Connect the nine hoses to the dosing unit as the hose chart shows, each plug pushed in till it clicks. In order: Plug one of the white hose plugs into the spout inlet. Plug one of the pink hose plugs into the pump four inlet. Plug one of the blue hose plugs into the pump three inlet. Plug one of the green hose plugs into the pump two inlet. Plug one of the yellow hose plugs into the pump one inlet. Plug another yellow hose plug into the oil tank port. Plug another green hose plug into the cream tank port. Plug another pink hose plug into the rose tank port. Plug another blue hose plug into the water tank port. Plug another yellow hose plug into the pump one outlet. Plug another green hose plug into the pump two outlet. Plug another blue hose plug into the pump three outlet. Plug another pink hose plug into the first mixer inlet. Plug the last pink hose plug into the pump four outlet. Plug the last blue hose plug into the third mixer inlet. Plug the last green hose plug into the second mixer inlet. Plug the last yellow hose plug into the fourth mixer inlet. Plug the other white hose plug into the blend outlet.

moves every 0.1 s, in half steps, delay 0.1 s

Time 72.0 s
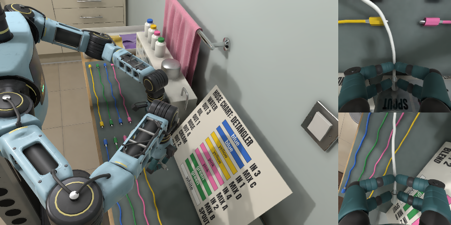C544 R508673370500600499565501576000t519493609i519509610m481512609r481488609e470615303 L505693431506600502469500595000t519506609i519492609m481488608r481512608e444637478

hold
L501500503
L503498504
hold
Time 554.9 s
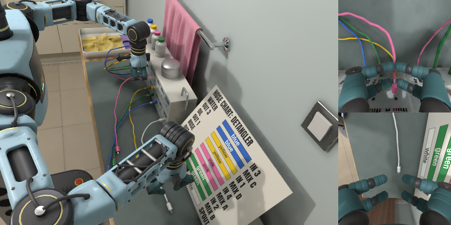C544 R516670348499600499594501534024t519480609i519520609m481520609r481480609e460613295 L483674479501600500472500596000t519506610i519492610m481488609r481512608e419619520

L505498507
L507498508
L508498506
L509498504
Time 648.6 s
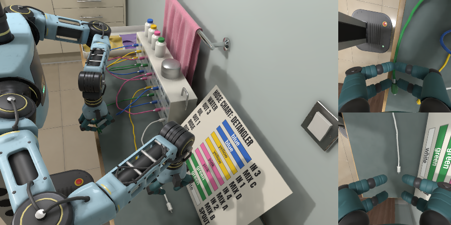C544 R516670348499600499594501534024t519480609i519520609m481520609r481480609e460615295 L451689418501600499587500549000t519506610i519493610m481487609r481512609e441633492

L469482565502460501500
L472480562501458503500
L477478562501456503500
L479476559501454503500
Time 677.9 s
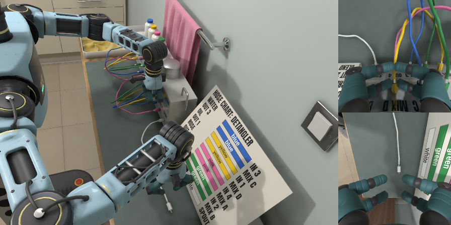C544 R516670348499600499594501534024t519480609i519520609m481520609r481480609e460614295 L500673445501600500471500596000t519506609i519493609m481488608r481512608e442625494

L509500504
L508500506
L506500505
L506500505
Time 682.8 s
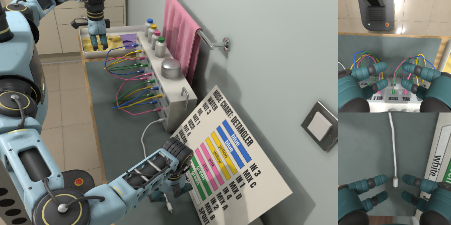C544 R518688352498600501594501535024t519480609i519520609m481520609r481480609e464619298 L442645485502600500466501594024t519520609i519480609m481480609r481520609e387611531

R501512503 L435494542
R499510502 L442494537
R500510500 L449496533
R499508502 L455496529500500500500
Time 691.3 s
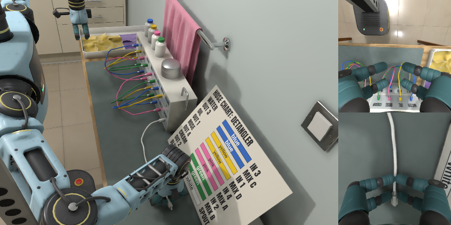C544 R518697354498600501593501536000t519494609i519508609m481512609r481487609e466622300 L423643498501600500466500594024t519520609i519480609m481480609r481520609e354607526

R483474525500490500500
R484472530500488500500
R483472532500488500500
R479470534502486501500
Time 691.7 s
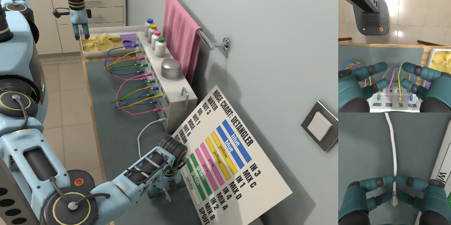C544 R515693359498600501591501541000t519494609i519508609m481512609r481487609e467621300 L423643498501600500466500594024t519520609i519480609m481480609r481520609e354607526

R476468535500486500500
R475466539500484500500
R473466543500480500500
R472466544500478500500
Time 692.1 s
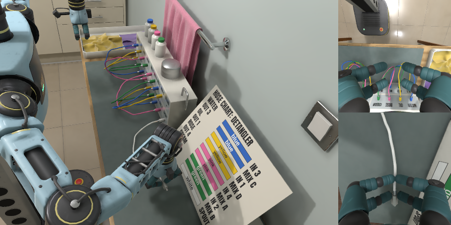C544 R512687365498600500587501549000t519494609i519508609m481512609r481487609e468621301 L423643498501600500466500594024t519520609i519480609m481480609r481520609e354607526

R471468546500474500500
R469466547500470500500
R466466548500466500500
R466466548500464500500
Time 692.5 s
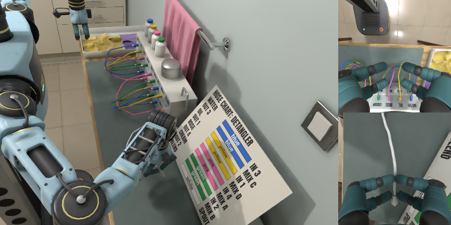C544 R507682373499600500578501563000t519494609i519508609m481512609r481488609e470621304 L423643498501600500466500594024t519520609i519480609m481480609r481520609e354607526

R467468551500460500500
R467468551498458499500
R464470552498456499500e528494533
R463474553500454500500
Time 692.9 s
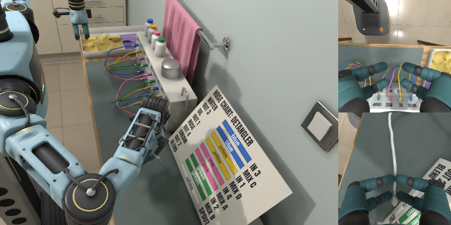C544 R501676382499600499561501579000t519494609i519508609m481512609r481488609e474622308 L423643498501600500466500594024t519520609i519480609m481480609r481520609e354607526

R464478556500454500500
R469484560500452500500
R472488564500454500500
R475492566501454498500
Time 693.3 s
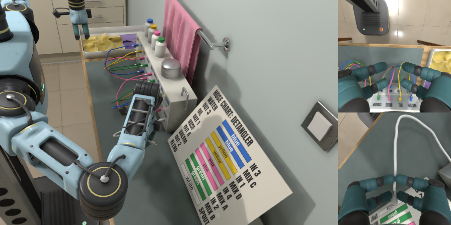C544 R495673391500600498537502593000t519494609i519508609m481512609r481488609e479621315 L423643498501600500466500594024t519520609i519480609m481480609r481520609e354607526

R477492567503456499500
R480494566502456501500
R483494563500458500500
R485496559500460500500
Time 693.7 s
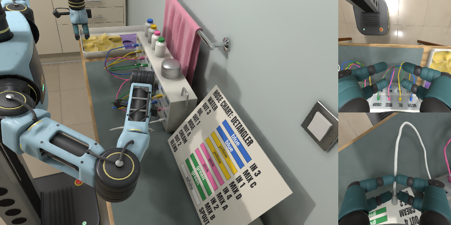C544 R492671403500600499511501599000t519494609i519508609m481512609r481488609e485622325 L423643498501600500466500594024t519520609i519480609m481480609r481520609e354607526

R486496558501462498500
R489496555503466499500
R492496554503468499500
R495500553502472501500
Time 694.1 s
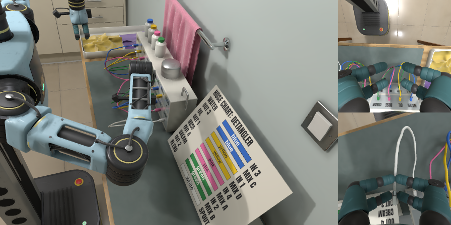C544 R490671413501600499489501599000t519494609i519508609m481512609r481488609e488623335 L423643499501600500466500594024t519520609i519480609m481480609r481520609e354607526

R498506555500472500500
R504506553500476500500
R510506549501480498500e506494547
R517502535503486499500
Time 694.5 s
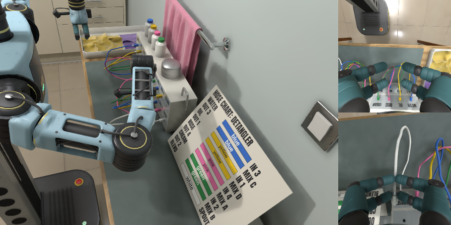C544 R490672422500600498473502596000t519494609i519508609m481512609r481488609e490624345 L423643499501600500466500594024t519520609i519480609m481480609r481520609e354607526

R522500524
R527498513
R529498509
R530500508
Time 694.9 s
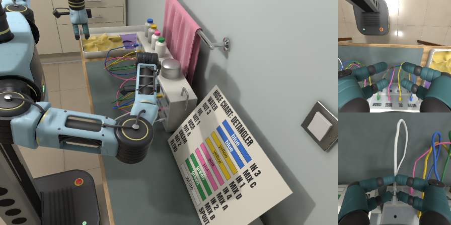C544 R494672427501600499469501595000t519494609i519508609m481512609r481488609e490623350 L423643499501600500466501594024t519520609i519480609m481480609r481520609e355608526

R527500508
R518500504
hold
hold
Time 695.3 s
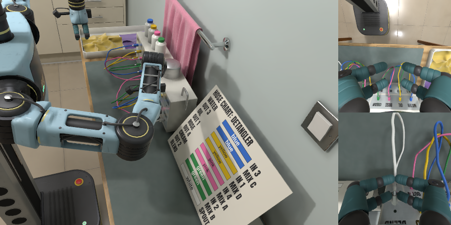C544 R498672428501600499469501595000t519494609i519508609m481512609r481488609e490622352 L423643499501600500466501594024t519520609i519480609m481480609r481520609e355608526

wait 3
R503500499
R506500501
R510502503
R513502502
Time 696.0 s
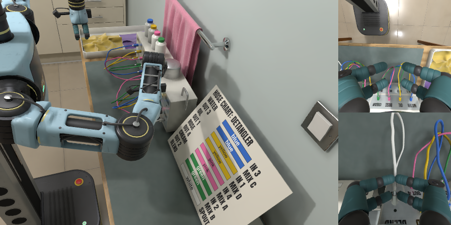C544 R499672429501600499469501595000t519494609i519508609m481512609r481488609e490622352 L423643499501600500466501594024t519520609i519480609m481480609r481520609e355608526

R513502502
R513500502
R511500501
R508500502
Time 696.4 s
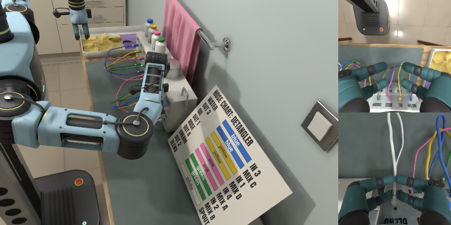C544 R501673429501600499469501595000t519494609i519508609m481512609r481488609e490622353 L423643499501600500466501594024t519520609i519480609m481480609r481520609e355608526

hold
R504498500
hold
R503498499
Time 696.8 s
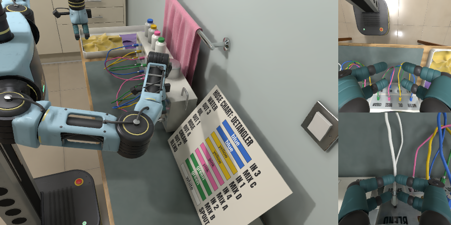C544 R503673430501600499469501595000t519494609i519508609m481512609r481488609e490622354 L423643499501600500466501594024t519520609i519480609m481480609r481520609e355608526

R503498499
R503498499
R503498499
hold
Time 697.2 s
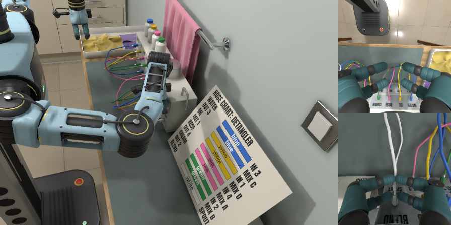C544 R503673430501600499469501595000t519494609i519508609m481512609r481488609e490622354 L423643499501600500466501594024t519520609i519480609m481480609r481520609e355608526

R504500497
R504500497
R504500500
R504500500
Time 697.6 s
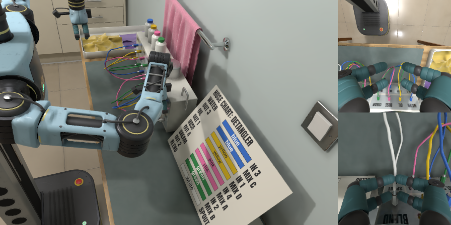C544 R504673430501600499469501595000t519494609i519508609m481512609r481488609e490622354 L423643499501600500466501594024t519520609i519480609m481480609r481520609e355608526

R504500500
R499500497
R499500497
hold
hold
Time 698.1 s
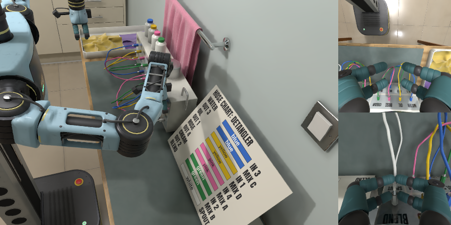C544 R504673430501600500469501595000t519494609i519508609m481512609r481488609e490622355 L423643499501600500466501594024t519520609i519480609m481480609r481520609e355608526

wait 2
Rt500506496i500491494m500492495r500508495
Rt500508493i500487490m500488492r500512492
R500500500t500509493i500486489m500487491r500513491
R502502501
R504502500t500509493
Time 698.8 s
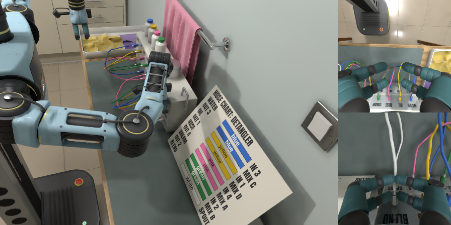C544 R504673430501600499469501595000t519494609i519507609m481511608r481488608e490622355 L423643499501600500466501594024t519520609i519480609m481480609r481520609e355608526

R504500500
R506500501
R508500502
R508500502
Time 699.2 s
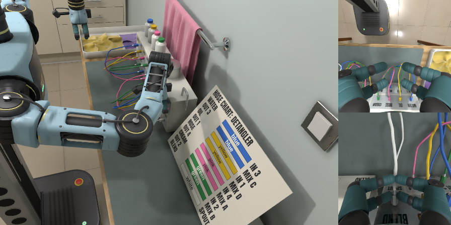C544 R504673430501600499469501595000t519494609i519507609m481511608r481488608e490622355 L423643498501600500466501594024t519520609i519480609m481480609r481520609e355608526

R508498502
R510498503
R511500501
R513500502
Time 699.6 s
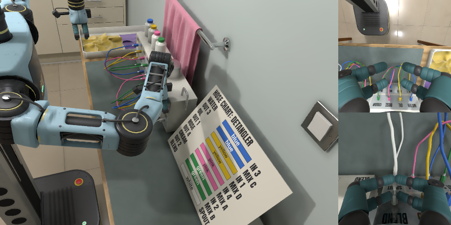C544 R504673431501600500469501595000t519494609i519507609m481511608r481488608e490622356 L422643498501600500466501594024t519520609i519480609m481480609r481520609e355608526

R511500501
R511500501
hold
hold
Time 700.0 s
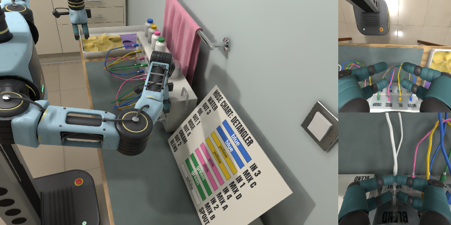C544 R505673431501600500469501595000t519494609i519507609m481511608r481488608e490622356 L422643498501600500466501594024t519520609i519480609m481480609r481520609e355608526

hold
R504502500
R501502498
R495502496
R494502495
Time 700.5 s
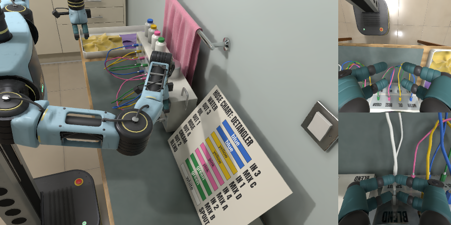C544 R505673431502600500469501595000t519494609i519507609m481511608r481488608e490622356 L422643498501600500466501594024t519520609i519480609m481480609r481520609e355608526

hold
hold
hold
hold
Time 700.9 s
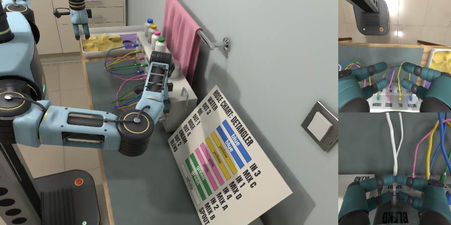C544 R505673431501600500469501595000t519494609i519507609m481511608r481488608e490622355 L423643499501600500466501594024t519520609i519480609m481480609r481520609e355608526

R495500497
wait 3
Rt500507494i500489491m500490492r500511492
R496500498t500499497i500498495m500497496r500504496
Rt500490499i500508499m500505500r500495500
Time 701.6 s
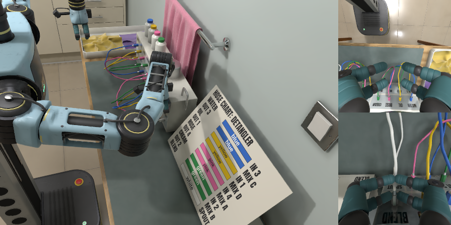C544 R505673431501600500469501595000t519494609i519507609m481511608r481488608e490622355 L423643499501600500466501594024t519520609i519480609m481480609r481520609e354608526

Rt500490500i500512500m500508501r500492501
Rt500487501i500513501m500508501r500492501
R499500497t500493501i500507501
Rt500497500m500502500r500498500
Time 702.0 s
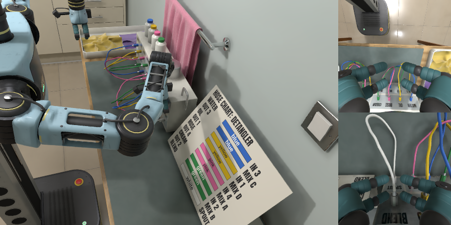C544 R504673431501600499469501595021t519481609i519519609m481519609r481481609e490622355 L423643499501600500466501594024t519520609i519480609m481480609r481520609e354608526

hold
hold
hold
hold
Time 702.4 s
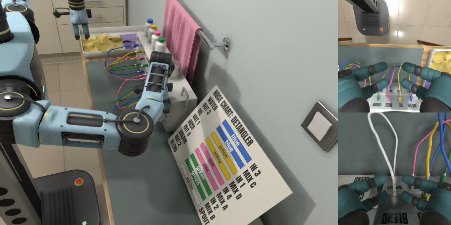C544 R505673431501600499469501595023t519480609i519520609m481520609r481480609e490622355 L423643499501600500466501594024t519520609i519480609m481480609r481520609e355608526

hold
R500498496
hold
hold
R499500497
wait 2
R497486496
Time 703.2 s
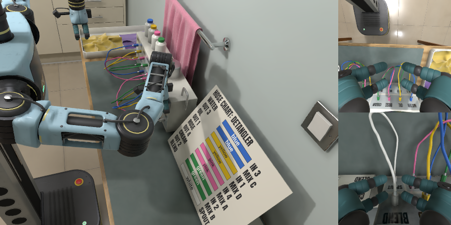C544 R505673431501600499469501595023t519480609i519520609m481520609r481480609e490622355 L423643499501600500466501594024t519520609i519480609m481480609r481520609e355608526

R497470496
R493456497498500499500
R486448493
R471442482
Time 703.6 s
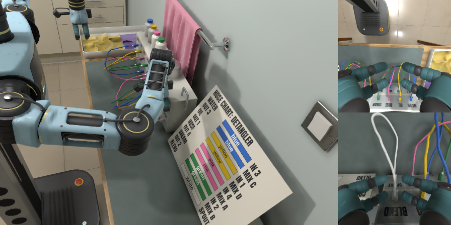C544 R505669430501600499469501595023t519480609i519520609m481520609r481480609e490621355 L423643499501600500466501594024t519520609i519480609m481480609r481520609e355608526

R455438465500498500500
R436442447
R425450435e499482442
R424460428499498502500
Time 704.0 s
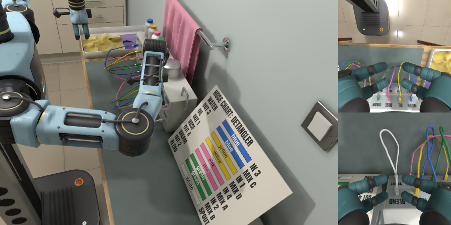C544 R498659426502600499468501595023t519480609i519520609m481520609r481480609e491618351 L423643499501600500466501594024t519520609i519480609m481480609r481520609e354608526

R426468427e494466433
R438478430
R446486437496498503500
R457492446
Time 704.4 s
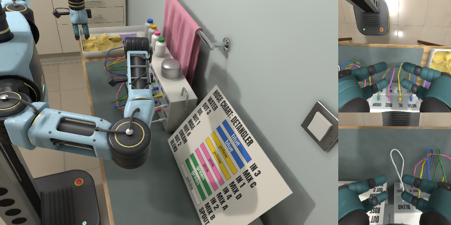C544 R486653414502600500467501594023t519480609i519520609m481520609r481480609e490613339 L423643498501600500466501594024t519520609i519480609m481480609r481520609e354608526

R466496455
R479500470499498502500
hold
hold
